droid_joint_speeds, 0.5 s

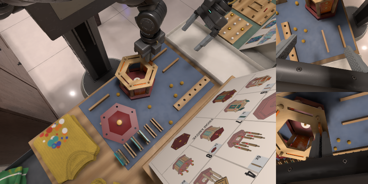R joints 121 -16 -119 98 -49 24 26, 425 81 179, 1 0 -100, 1 100 0, 3. L joints 108 51 -107 102 -62 37 31, 494 251 230, -15 -54 -83, -89 45 -13, 110. Torso joints 727. Base. Camera 666 -186 703, -28 23 -93, 67 74 -1

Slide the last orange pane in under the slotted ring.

[-0.05, -0.01, -0.03, -0.01, 0.01, -0.04, 0.00, 1.00, 0.00, 0.00, 0.00, 0.00, 0.00, 0.00, 0.00, 0.00, 0.000, 0.000, 0.000, 0.000]
